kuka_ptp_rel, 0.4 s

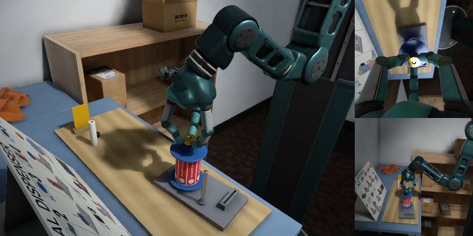R joints 22 4 116 -15 -83 -160, 409 -162 1008, -1 0 -100, -70 71 1, 25, tips 0 -19 152, 18 10 151, -19 11 152. Torso joints 842. Camera 827 84 1344, -72 -48 -51, -57 82 4

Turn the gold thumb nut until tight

PTP_REL {A1 -5.19, A2 7.12, A3 -9.58, A4 -22.54, A5 -21.51, A6 40.71}
GRIP(9.6)
SET_thumb({thumb_x 0.0, thumb_y -0.6, thumb_z 0.7})
SET_index({index_x 0.0, index_y -0.2, index_z 0.3})
SET_middle({middle_x 0.0, middle_y -0.6, middle_z 0.0})
